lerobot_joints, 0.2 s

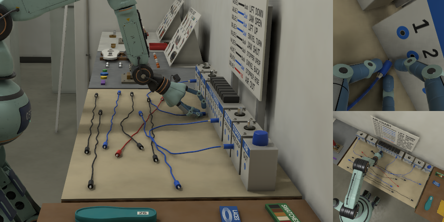R joints -12 55 102 8 -41 55, 649 132 800, 82 10 -56, 38 -83 41, 22, tips 0 -19 146, 16 10 146, -17 9 146. Torso joints 280. Base. Camera 401 -1763 1344, 7 96 -28, 100 -6 2
{"j1.pos": -12.4, "j2.pos": 55.2, "j3.pos": 101.8, "j4.pos": 8.2, "j5.pos": -40.6, "j6.pos": 55.4, "grip.pos": 15, "thumb_x.pos": 0.0, "thumb_y.pos": -19.1, "thumb_z.pos": 146.3, "index_x.pos": 15.9, "index_y.pos": 9.5, "index_z.pos": 146.2, "middle_x.pos": -16.7, "middle_y.pos": 9.3, "middle_z.pos": 146.4, "t1.pos": 280.0, "forward.pos": 0.0, "left.pos": 0.0, "turn_left.pos": 0.0}

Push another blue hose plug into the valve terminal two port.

{"j1.pos": -12.3, "j2.pos": 55.5, "j3.pos": 101.6, "j4.pos": 8.2, "j5.pos": -40.7, "j6.pos": 55.4, "grip.pos": 12, "thumb_x.pos": 0.0, "thumb_y.pos": -17.1, "thumb_z.pos": 145.3, "index_x.pos": 13.9, "index_y.pos": 7.5, "index_z.pos": 145.2, "middle_x.pos": -13.7, "middle_y.pos": 8.3, "middle_z.pos": 145.4, "t1.pos": 280.0, "forward.pos": -0.1, "left.pos": 0.0, "turn_left.pos": 0.0}
